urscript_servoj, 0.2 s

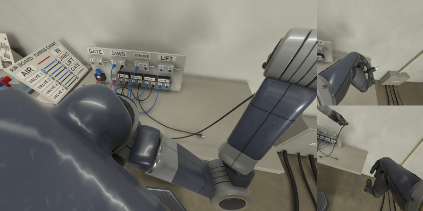R joints 85 85 -43 62 119 -109 -32, 381 -474 1271, 1 45 -90, 82 51 26, 10, tips 17 29 106, 18 64 108, 6 44 74, -10 40 66, -21 39 59. L joints -52 68 21 107 -51 -96 61, 536 24 1336, 67 -52 -54, -62 -78 -2, 2, tips 18 -34 106, 18 -58 108, 7 -45 63, -10 -43 56, -22 -42 51. Torso joints 658. Base. Head 50 50. Camera 82 56 1515, 41 49 -77, 77 -64 0
servoj([1.4831, 1.4788, -0.7578, 1.0781, 2.0834, -1.8972, -0.5667]) # right
rq_move(230) # right
set_thumb([0.017, 0.029, 0.106]) # right
set_index([0.018, 0.064, 0.108]) # right
set_middle([0.006, 0.044, 0.074]) # right
set_ring([-0.010, 0.040, 0.066]) # right
set_little([-0.021, 0.039, 0.059]) # right
servoj([-0.9155, 1.1857, 0.3582, 1.8653, -0.8925, -1.6712, 1.0591]) # left
rq_move(249) # left
set_thumb([0.018, -0.034, 0.106]) # left
set_index([0.018, -0.058, 0.108]) # left
set_middle([0.007, -0.045, 0.063]) # left
set_ring([-0.010, -0.043, 0.056]) # left
set_little([-0.022, -0.042, 0.051]) # left
set_torso([0.658])
set_base([0.000, 0.000, 0.0000])
set_head([0.8722, 0.8716])

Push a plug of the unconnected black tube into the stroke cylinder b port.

set_thumb([0.017, 0.030, 0.106]) # right
set_little([-0.022, 0.040, 0.059]) # right
servoj([-0.8834, 1.2488, 0.3349, 1.7785, -0.9085, -1.5577, 1.1768]) # left
rq_move(255) # left
set_thumb([0.019, -0.044, 0.101]) # left
set_index([0.020, -0.047, 0.102]) # left
set_middle([0.007, -0.044, 0.063]) # left
set_little([-0.021, -0.042, 0.051]) # left
set_base([0.000, 0.000, -0.0001])
set_head([0.8699, 0.8716])
